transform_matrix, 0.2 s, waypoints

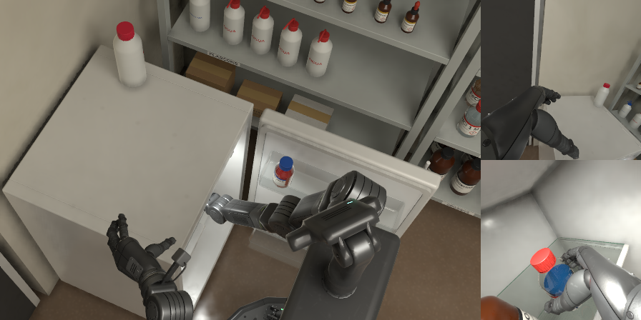R 565 -306 589, 81 38 -46, 42 -91 0, 87, tips 15 -5 124, 21 97 126, 4 98 125, -13 96 121, -27 93 108. L 410 31 1170, 17 -76 -62, -98 -7 -19, 96, tips 15 12 123, 21 -106 124, 4 -106 125, -13 -107 122, -28 -104 102. Camera 89 436 2445, 14 -45 -88, -92 -39 5
right matrix: 0.413 0.424 0.806 0.565 0.194 -0.906 0.377 -0.306 0.890 0.001 -0.456 0.589; gripper: 0.087; thumb: 0.015 -0.005 0.124; index: 0.021 0.097 0.126; middle: 0.004 0.098 0.125; ring: -0.013 0.096 0.121; little: -0.027 0.093 0.108
left matrix: -0.100 -0.980 0.173 0.410 -0.642 -0.069 -0.763 0.031 0.760 -0.187 -0.623 1.170; gripper: 0.096; thumb: 0.015 0.012 0.123; index: 0.021 -0.106 0.124; middle: 0.004 -0.106 0.125; ring: -0.013 -0.107 0.122; little: -0.028 -0.104 0.102

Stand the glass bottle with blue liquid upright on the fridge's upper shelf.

right matrix: 0.413 0.424 0.806 0.556 0.194 -0.906 0.377 -0.311 0.890 0.001 -0.457 0.590; gripper: 0.091; thumb: 0.015 -0.008 0.124; index: 0.021 0.101 0.126; middle: 0.004 0.101 0.125; ring: -0.012 0.101 0.121; little: -0.028 0.101 0.104
left matrix: -0.100 -0.980 0.173 0.411 -0.642 -0.069 -0.763 0.031 0.760 -0.188 -0.622 1.170
